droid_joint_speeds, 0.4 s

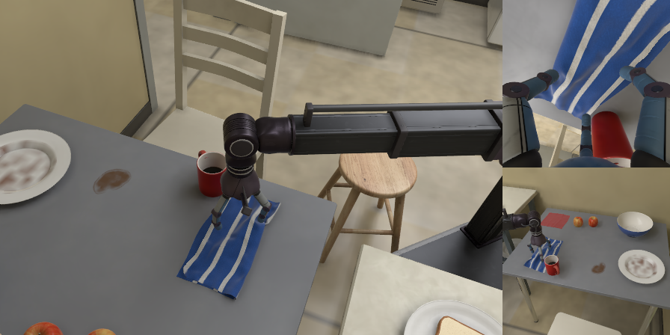R joints 19 189 189 1 -91 25, 818 -265 49, -2 2 -100, 72 -70 -3, 105, tips 0 -54 147, 55 31 147, -55 32 147. Torso joints 545. Camera 1090 312 897, -31 -60 -73, -91 41 5

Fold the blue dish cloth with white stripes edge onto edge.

[0.00, 0.000, 0.000, 0.00, 0.00, 0.00, 0.26, 0.000, 0.000, 0.000, 0.000, 0.000, 0.000, 0.000, 0.000, 0.000, -0.003]
